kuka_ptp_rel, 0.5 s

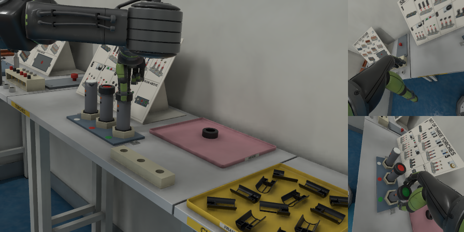R joints 118 86 -123 131 79 -49 14, 381 -276 127, 0 0 -100, 83 55 0, 55, tips 15 12 125, 24 82 125, 6 82 125, -10 41 66, -21 39 59. L joints 87 67 -77 140 62 -86 72, 390 216 182, 0 -1 -100, -100 0 0, 96, tips 15 12 123, 21 -106 124, 4 -106 125, -13 -107 122, -28 -104 102. Torso joints 382. Base. Camera -523 -881 422, 85 42 -31, 46 -88 7

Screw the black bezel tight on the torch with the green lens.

R: PTP_REL {A1 -6.75, A2 -9.36, A3 5.24, A4 -18.42, A5 40.96, A6 -10.77, A7 -68.89}
R: GRIP(54.9)
